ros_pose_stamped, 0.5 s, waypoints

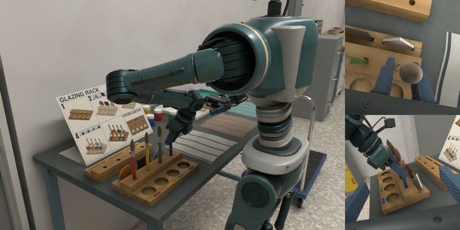R 329 -112 196, 25 96 -9, 97 -25 0, 110. L 360 72 113, 50 1 -87, 1 -100 0, 25. Base. Camera -287 925 614, 56 -75 -35, -80 -60 -1
right_pose: {position: {x: 0.3293, y: -0.1122, z: 0.1958}, orientation: {x: -0.583, y: -0.452, z: -0.534, w: 0.414}}
right_gripper: {position: 0.1100}
left_pose: {position: {x: 0.3603, y: 0.0718, z: 0.1125}, orientation: {x: -0.966, y: -0.004, z: -0.258, w: 0.002}}
left_gripper: {position: 0.0251}
base: {forward: 0.0000, left: 0.0000, turn_left: 0.000}

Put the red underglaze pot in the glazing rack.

left_pose: {position: {x: 0.3604, y: 0.0716, z: 0.1125}, orientation: {x: -0.966, y: -0.003, z: -0.258, w: 0.002}}
left_gripper: {position: 0.0440}
base: {forward: -0.0001, left: 0.0000, turn_left: 0.000}
